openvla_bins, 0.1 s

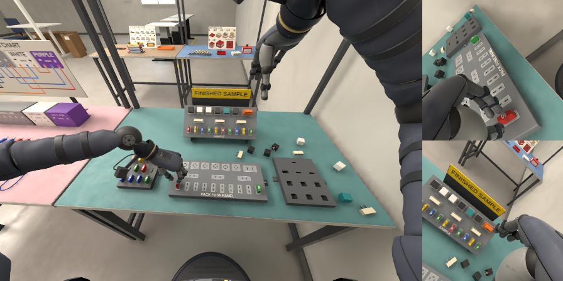R 124 -147 366, 0 71 71, 0 -71 71, 96, tips 15 -12 123, 21 106 124, 4 106 125, -13 107 122, -28 104 102. L -138 144 539, 2 70 71, -100 -4 6, 12, tips 15 -34 124, 24 -60 126, 7 -61 125, -10 -42 60, -22 -40 54. Base. Head 0 45. Camera 555, 0 -71 -71

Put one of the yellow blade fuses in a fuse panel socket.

128 128 128 128 128 128 255 128 128 128 128 128 128 128 128 128 128 128 128 128 128 128 118 120 134 128 128 128 34 128 128 128 128 128 128 128 128 128 128 127 128 128 128 128 128 128 128 128 128
